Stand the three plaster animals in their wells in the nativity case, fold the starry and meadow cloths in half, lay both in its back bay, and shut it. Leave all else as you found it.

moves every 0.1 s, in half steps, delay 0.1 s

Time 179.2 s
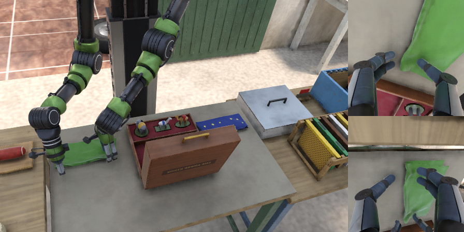C546 R413738410494598519460480589045t500468646i512531647m488530647e427680501 L455738426503599490448510585045t500532646i512469647m488470646e500647487

R500470502492500497500 L508462501500518498500
R497472506492500497500 L507462505500526498500
R497474508490500499500 L507462509500528498500
R499480508492500499500 L506468511501526496500
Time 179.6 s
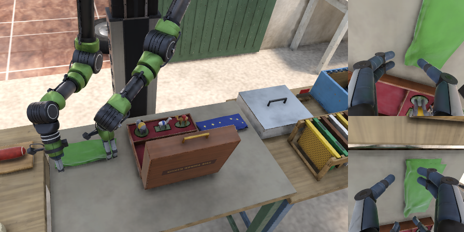C546 R413733410496599515459485590046t500468646i512531647m488531647e427680502 L456732425503599490456510589046t500532646i512469647m488469646e501649488

R501486508494500499500 L504476511500520498500
R501490506 L503486507500512498500
hold
L502496502
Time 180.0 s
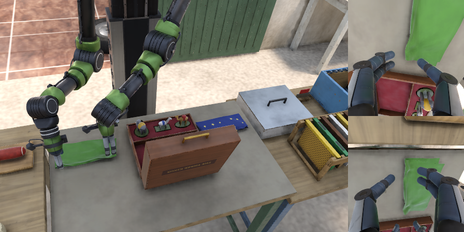C546 R413730411496599511459489591046t500468646i512531647m488531647e428681505 L456727426503599490468511594046t500532646i512469647m488469646e501650489

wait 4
L501498504
hold
hold
hold
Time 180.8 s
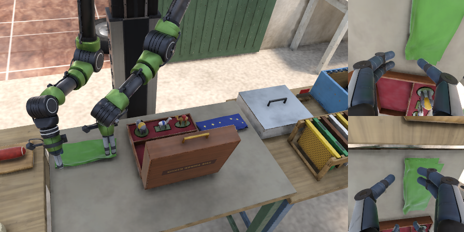C546 R413730411496599511459489591046t500468646i512531647m488531647e428681505 L456727426503599490469511594046t500532646i512469647m488469646e501650489

L504498503500506500500
L504500503500514500500
L504502503498524500500
L504502503498530500500m500499500
L505504505498538500500
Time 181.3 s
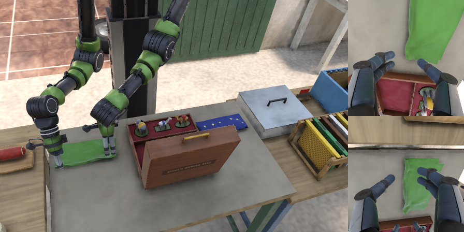C546 R413730411496599511459489591046t500468646i512531647m488531647e428681505 L457727426503599490476511596046t500532646i512469647m488469646e501649489

R501496504 L507506505496542499500t500501500i500499500
L505506505496546499500
R501498504 L505506507496546497500
R501498504 L505502507496546497500
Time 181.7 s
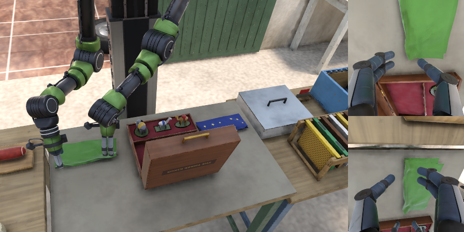C546 R413730411496599511459489591046t500468646i512531647m488531647e428681505 L457729426500599487499513599047t500533646i512468647m488468646e499648489

L505502505496546497500t500501500i500499500m500499500
L505502505496546499500
R500500502 L505504507496546499500i500499500
R499500504 L505504507496546499500
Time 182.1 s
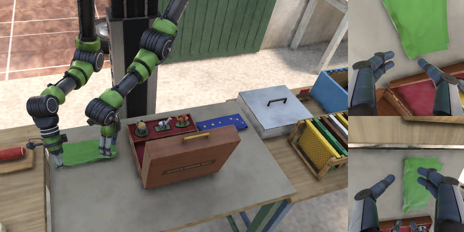C546 R413730411496599511459489591046t500468646i512531647m488531647e428681505 L458729427497599486527514595048t500534645i512468647m488468646e498648489

L505502507496546497500
L503500505498546498500
R501498504 L503500505498546498500
R501500504 L504500503498546498500
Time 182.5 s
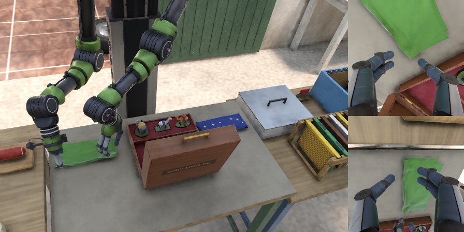C546 R412730411496599511459489591046t500468646i512531647m488531647e428681505 L458730427494599485552516584049t500534645i512467647m488468646e498650492

R501500504 L505500505498546498500
R501500504498502500500 L503498505498546498500
L503498507498546498500
L503498505498546500500
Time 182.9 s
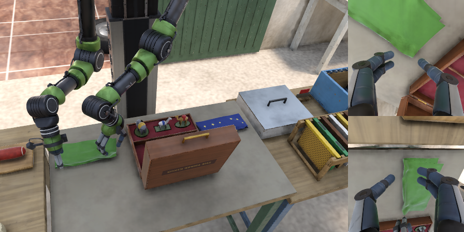C546 R412730412496599511460489591046t500468646i512531647m488531647e428681506 L459731427491599487574516566049t500534645i512467647m488468646e497652493

L503498505498546500500
R501500504 L504500503498546498500
L504498503498546498500
R501500504500502500500 L502498502496546497500
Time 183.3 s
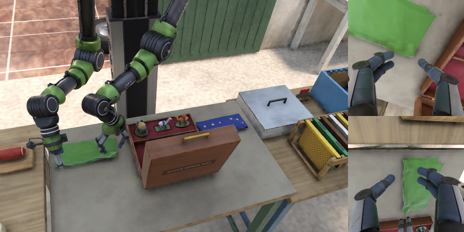C546 R412730412497599510460489591046t500468646i512531647m488531647e428681506 L459731428488599490589515543049t500534645i512467647m488468646e498654496

R501500504 L501500504498546498500
L499502504498546498500
R501500504 L500500502500546498500
R501500504500502500500 L500500502500546498500
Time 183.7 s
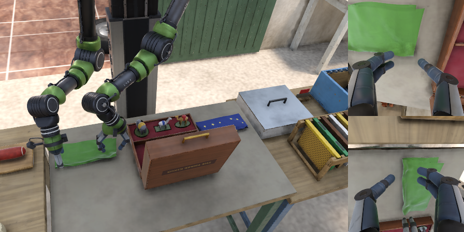C546 R412731412497599510461489591046t500468646i512531647m488531647e428681507 L459731428487599492598514516049t500534645i512467647m488468646e498657499

L500500502500546498500
R501500504 L500500502500546498500
R501500504500502500500 L498500502500546498500
R501500504 L500500502500546498500
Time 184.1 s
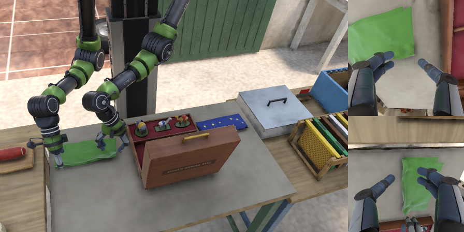C546 R413731413497599510462489592046t500468646i512531647m488531647e428681507 L458731428486599497598513488049t500534645i512467647m488468646e499659501

R501500504 L500502502500546498500
R501500504500502502500 L500500502500546498500
R502502502 L498500502501546496500
R502502502500502500500 L498500502501546496500
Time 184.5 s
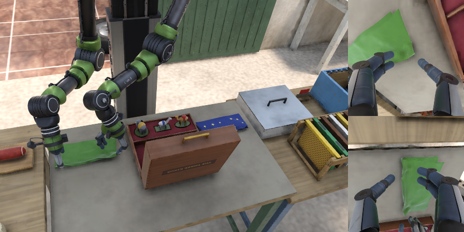C546 R412731413497599511463489592046t500468646i512531647m488531647e428681507 L458731428487599501592512462049t500534645i512467647m488468646e500660503

R501502504500502500500 L498500502502546498500
L497502504502546498500
R501502506500504500500 L497502504502546500500
R501502504 L497504504504546501500
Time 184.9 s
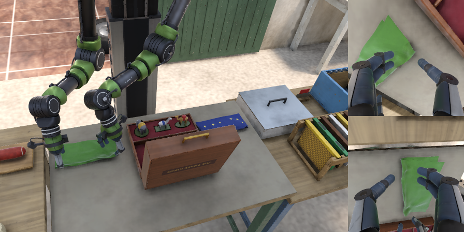C546 R413732413497599511464489593046t500468646i512531647m488531647e428681508 L458732428490599506578512438049t500534645i512467647m488468646e501662504

R499504506500504500500 L498504502504546503500
R499504506498504502500 L497506504504546503500
R499506506498504502500 L497506504504546503500
R499504504500504502500 L497506504504542503500
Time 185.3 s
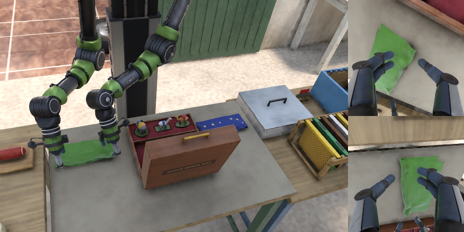C546 R412733414497599511466489593046t500468646i512531647m488531647e429681508 L457733428492599511557514419049t500534645i512467647m488468646e502663506

R501504504500504500500 L498504502504538503500
R501502504500504500500 L498504502504530503500
R501502504 L498502502502524500500
L498500502502514500500
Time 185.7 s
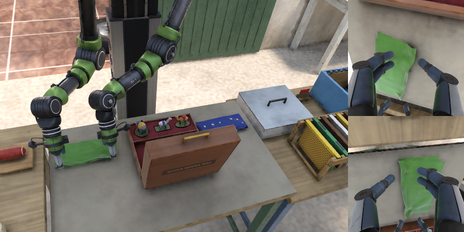C546 R412734414497599511468489594046t500468646i512531647m488531647e429681509 L456734429494599515537517408049t500534645i512467647m488468646e503664506

hold
hold
hold
R502500502 L501502504
R502504502 L499506504
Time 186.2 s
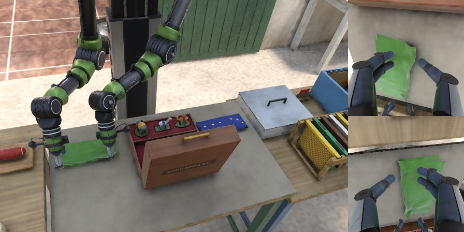C546 R412734414497599511469489594046t500468646i512531647m488531647e429681509 L456734428495598517531517406049t500534645i512467647m488468646e503663505

R504510503 L499512504
R504514503 L500514502
R503518505 L500518502
R501520506 L499520504
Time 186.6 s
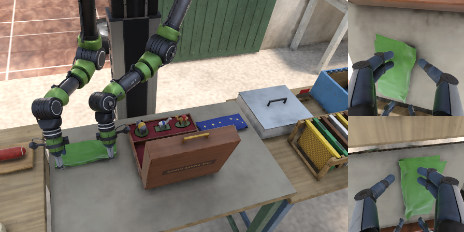C546 R413736414497599511469489594046t500468646i512531647m488531647e429681509 L456736429495598517531518406049t500534645i512467647m488468646e503663505

R499520506 L501522504
R499520506 L501518504
R499518504 L501514504
R500512502 L499508504
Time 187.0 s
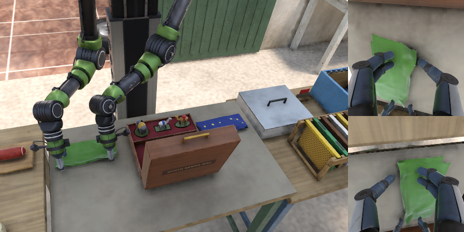C546 R412740415497599511469489594046t500468646i512531647m488531647e429681510 L456740429495598517531518407049t500534645i512467647m488468646e502662505

hold
hold
hold
R501500504t500503500i500497500m500497500 L502500502t500497500i500503500m500503500
Rt500505499i500496499m500496499 L502502502t500495499i500504499
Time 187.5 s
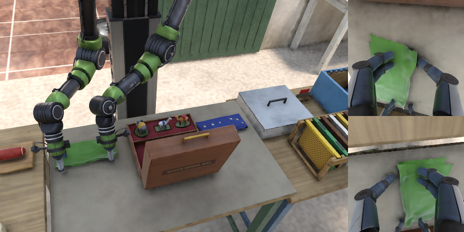C546 R412741415497599510469489594046t500468645i512531647m488531647e429681510 L456741429495598517531517406049t500534645i512467647m488468646e502662505

R501502504t500512497i500491498m500490498 L502504502t500487497i500509498m500509498
R501502504t500515496i500489497m500488497 Lt500485496i500511498m500510498
Rt500519494i500485496m500485496 L502502502t500481495i500515497m500515497
R499500504t500515495i500487497m500487496 L500500502t500485495i500514497m500513497
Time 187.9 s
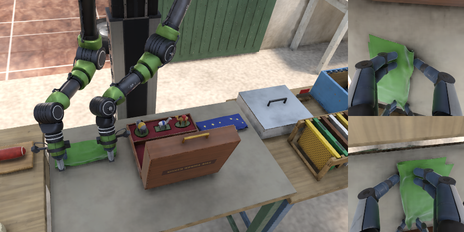C546 R412742415497599511469489594023t500481642i512521644m488520645e429681510 L456742429495598517531517406027t500521642i512477645m488476645e502662504

R499500504t500496504i500500503m500501503 L500500500t500487496i500513497m500513497
Rt500493505i500504503m500504503 L502500500t500505505i500499503m500499503
Rt500501502i500498501m500498501 L502500500t500508505i500495503m500495503
R501498504t500501502i500498501m500497501 L504502503t500499502i500502501m500502501
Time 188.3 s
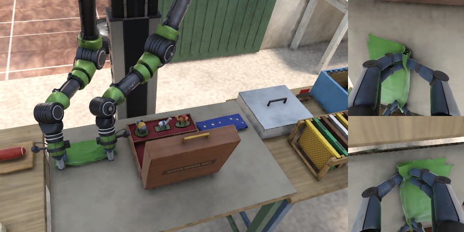C546 R412742415497599511469489594016t500484644i512517646m488517646e429681510 L456742429495598517531517407008t500512642i512487644m488486644e502662504

Lt500485493i500513495m500513495
R499498504t500501502i500498501m500498501 L501502504t500484493m500514495
R499500504i500496501m500497501 Lt500488495i500511497m500511497
R501502504t500504499i500497499m500496499 L499500504t500490496i500509497m500509497
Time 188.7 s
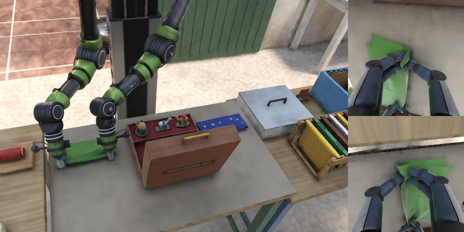C546 R412742416497599510469489594010t500487645i512514646m488513646e429681511 L456743429495598517531517407000t500505639i512493643m488492642e502662504

Rt500513494i500490496m500490496 Li500509497
Rt500521489i500485493m500484493 Lt500489495i500510496m500510496
Rt500519490i500485494m500485493 Lt500489495
R499498504 Lm500511496
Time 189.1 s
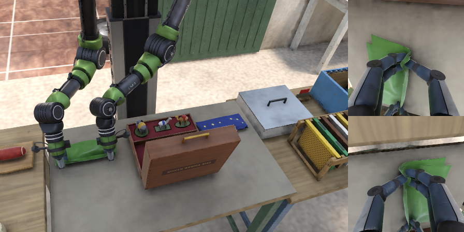C546 R412743416497599511469489594000t500495642i512507644m488507644e429681511 L455743429495598517531517406000t500505641i512493644m488493643e502662504

Li500511496
Lt500488494i500511495
Lm500511495
Lt500487494i500511495m500512495
hold
hold
Lt500487493i500512495
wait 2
Lm500513494
Lt500486493
R502496502
R502494502 L501494504
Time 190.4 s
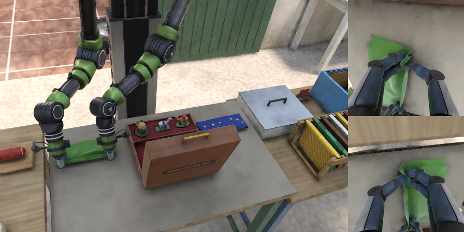C546 R412743416497599511469489594000t500495642i512507644m488507644e429681511 L455743429495598517531517406000t500505641i512493645m488493644e502662504

R501490504498500500500 L501490506498500500500i500513494
R499486506 L499484508496500499500
R499478508 L499478510
R500472510498500500500 L499472510496500499500
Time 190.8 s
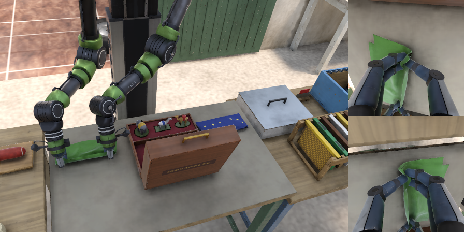C546 R412741416497599510469490594000t500495642i512507644m488507644e429681512 L455741430495599515531516406000t500504642i512493645m488493644e502663505

R500466510496500499500 L499468510496500499500
R499464510 L499464508496500499500
R499460510496500499500 L499462510494500497500
R501458508496500497500 L499458510494500497500
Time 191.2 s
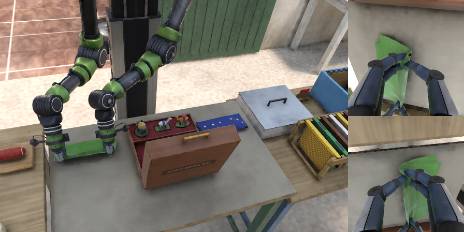C546 R412736418497600508469492595000t500495642i512507644m488507644e430681514 L455736431496599513531514406000t500504642i512493645m488493644e503665508

R501454506496498497500 L498454512494500497500
R501450506494498497500 L500450512494500499500
R501444506494498499500 L504446513492500497500
R505440509494498499500 L506442511492500497500
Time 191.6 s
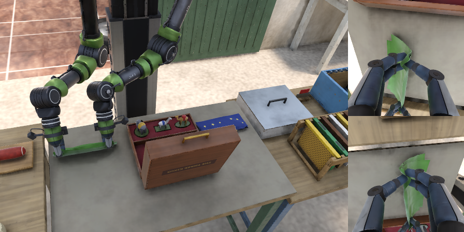C546 R412728418499600505468495595000t500495642i512507644m488507644e430681515 L455728432497600509531510406000t500504642i512493645m488493644e504667511

R508440511494496499500 L508442511492500497500
R510442512494496497500 L506444511492500497500
R513446508494496497500 L509444507
R518446503495494495500 L516446500494500499500
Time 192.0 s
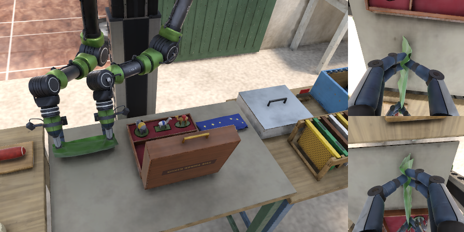C546 R413718420500600501466499594000t500495642i512507644m488507644e431681517 L456718434499600505531505405000t500504642i512493645m488493644e505669514

R529448496497494493500 L529448492496500499500
R542450488497492491500 L542452488496500497500
R551458485495492491500 L551458485496500497500
R556468488495490491500 L556468490
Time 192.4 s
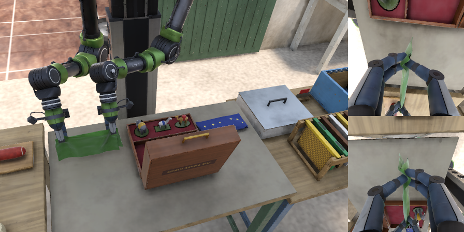C546 R418709418503600499462502593000t500495642i512507644m488506644e430681515 L461709432500600502531502405000t500504642i512493645m488493644e507670515

R559478495495490491500 L557476494496500499500
R561486499497488493500 L560486503
R566492506497486493500 L568492506498498500500
R571494509497486493500 L574496507
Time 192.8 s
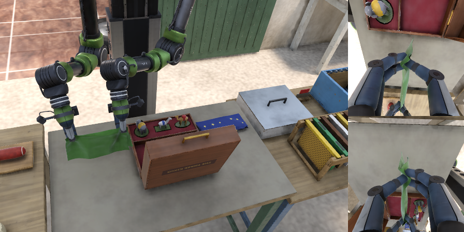C546 R428706417508600497457506590000t500495642i512507644m488506644e430681515 L471706431500600500531500405000t500504642i512493645m488493644e511672516

R577492512497486491500 L579498510
R581492512497486491500 L583496514500498500500
R585492515497486491500 L586494517
R584492517497486491500 L586494519
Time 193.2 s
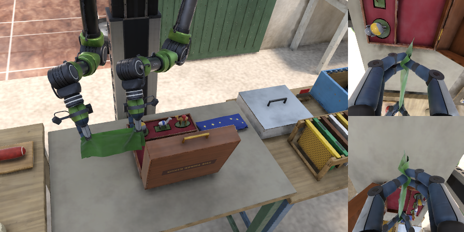C546 R442705419512599496449510586000t500495642i512507644m488506644e430681517 L484705432500600500533500405000t500504642i512493645m488493644e518675521

R582494520497486491500 L584496521500498500500
R580496522497486491500 L582500520
R577498524497486493500 L577502524500498498500
R573496523497488493500 L575502525500498498500
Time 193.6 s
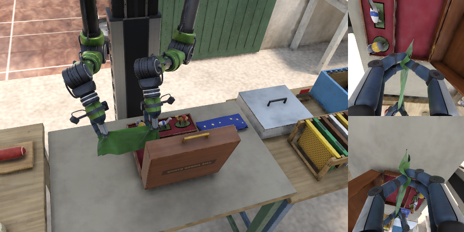C546 R456704422517598496443513581000t500495642i512507644m488506644e430681519 L499705436499600500533500406000t500504642i512493645m488493644e524677526

R569498523499488494500 L571500527498498498500
R567498524499488494500 L569500525
R565500526499488494500 L567502524
R565500526499490496500 L565502522496500497500
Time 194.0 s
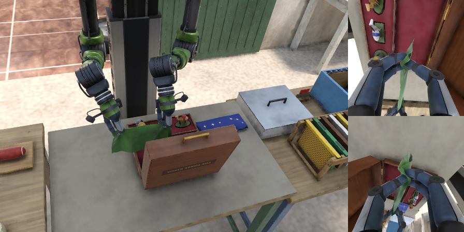C546 R468704425520598497437516576000t500495642i512507644m488506644e430681520 L511705440500600499534499406000t500504642i512493645m488493644e529679533

R565502524499490496500 L563504524
R563506526499490496500 L563504526
R561510527499490496500 L565504528496500499500
R558510529499490496500 L563506528
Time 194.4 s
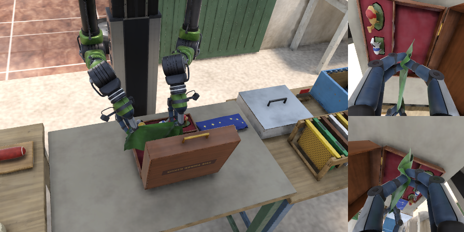C546 R479705429523597497433518572000t500495642i512507644m488506644e429681521 L522706444501600498534498406000t500504642i512493645m488493644e533681539

R554510528499490496500 L556506529
R550508528499492496500 L551506526496500497500
R543506523499492496500 L543506523
R534504519 L535504520
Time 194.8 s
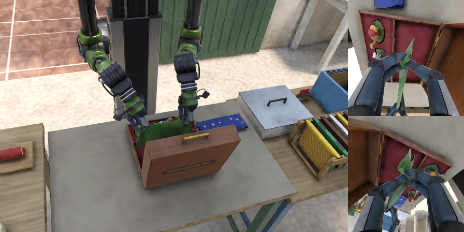C546 R489706434525597498430520568000t500495642i512507644m488506644e427681522 L532707448501600496534496406000t500504642i512493645m488493644e535681547

R524502514500496498500 L524502516
L515500510
L505500505
hold
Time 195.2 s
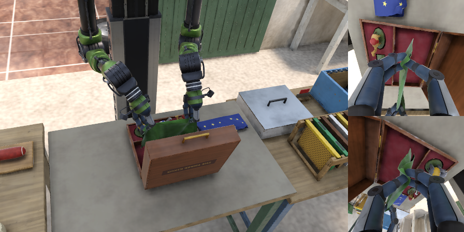C546 R493707436526597498428520567000t500495642i512507644m488506644e427681522 L536708450502600495534495406000t500504642i512493645m488493644e535681550

hold
hold
hold
hold
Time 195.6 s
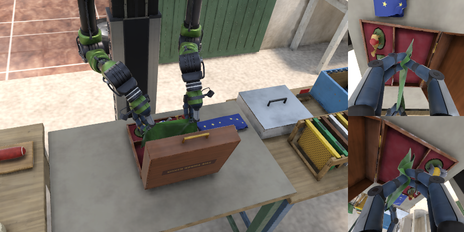C546 R493707436526597498428520567000t500495642i512507644m488506644e427681522 L536708450502600495534495406000t500504642i512493645m488493644e535681550

L498500500
hold
hold
hold
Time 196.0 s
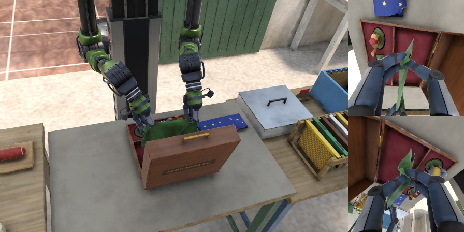C546 R493707436526597498428520567000t500495642i512507644m488506644e427681522 L536708450502600495534495406000t500504642i512493645m488493644e535681550

hold
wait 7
R497500504 L499498504
R497502510 L500500510
R498504516498498500500 L499502518
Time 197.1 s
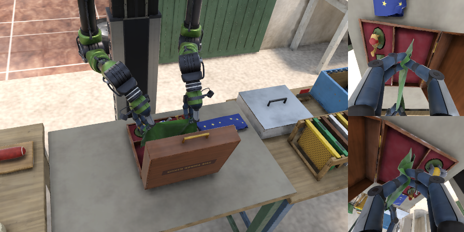C546 R493707436526597498428520567000t500495642i512507644m488506644e427681522 L536708450502600495534495406000t500504642i512493645m488493644e535681550

R498508524 L498508528
R499512530498496500500 L497512534
R499516530 L499518534
R500518526500496500500 L500520528
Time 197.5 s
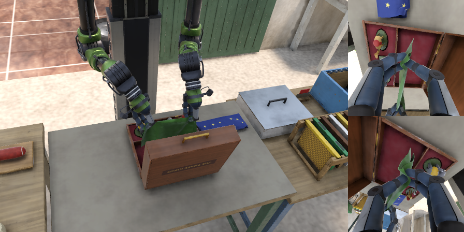C546 R493708439526597498428521566000t500495642i512507644m488506644e425681525 L536709453502600495534495406000t500504642i512493645m488493644e536681554

R500520514 L502522516
R500522502 L502522502
R501526490502500498500 L503524490502500502500
R505526481504502499500 L507526483
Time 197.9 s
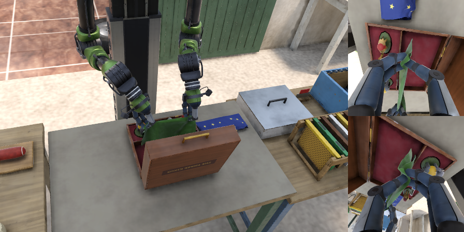C546 R493712442526597498426521565000t500495642i512507644m488506644e424680528 L536713457502600495534495406000t500504642i512493645m488493644e536681558

R508526473505504497500 L508526475502500500500
R509524469504504499500 L510526471502500500500
R509524469504504499500 L510524471502500500500
R511522469504506499500 L512524474502500500500
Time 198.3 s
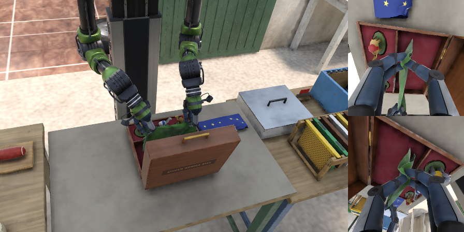C546 R494717438527596501428520566000t500495642i512507644m488506644e426681524 L537718453501600497534497406000t500504642i512493645m488493644e535681555

R510524471504506499500 L510524471504500501500
R513524470504506499500 L511524469
R510524471506504501500 L511524467
R511524469506504501500 L511524467502500500500
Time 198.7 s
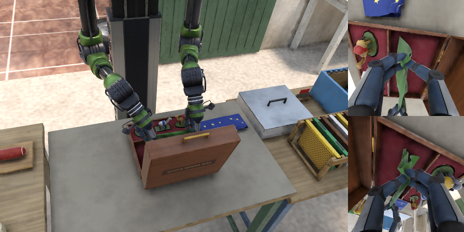C546 R496721432528596503430518569000t500495642i512507644m488506644e429681519 L539722447501600499534499406000t500504642i512493645m488493644e535681549

R509526469506504501500 L511526467502500502500
R509526467504506501500 L511526469502500502500
R509526469504506501500 L511526469
R508526471504506501500 L510526473502500500500
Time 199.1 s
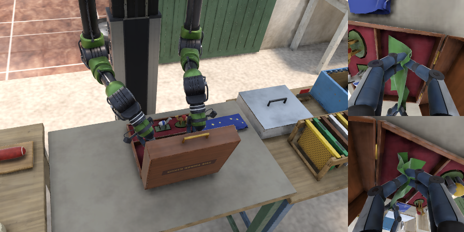C546 R498726427527596506432515572000t500495642i512507644m488506644e432681513 L541727441500600501534501406000t500504642i512493645m488493644e535681543

R506528477504506501500 L508526475
R506528477504506503500 L508528477
R505528481504504503500 L505528479
R505524481504504503500 L505526482
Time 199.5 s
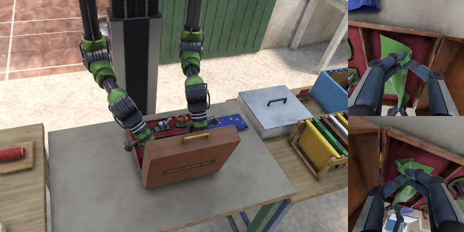C546 R499731422527596507435513575000t500495642i512507644m488506644e434681508 L543732436500600502534502406000t500504642i512493645m488493644e535680538

R504524484502504502500 L504524486
R504520486502504502500 L503522490
R503516492 L503516494
R503512494500502502500 L502512498
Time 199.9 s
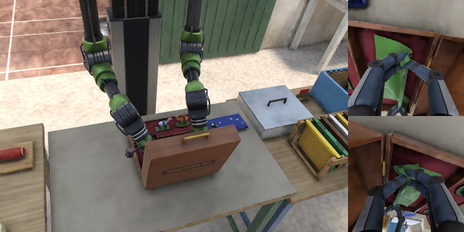C546 R500735418525596508436510576000t500495642i512507644m488506644e436680505 L544736433500600502534502406000t500504642i512493645m488493644e536680535

hold
R500502500
R500500502 L500500502
hold
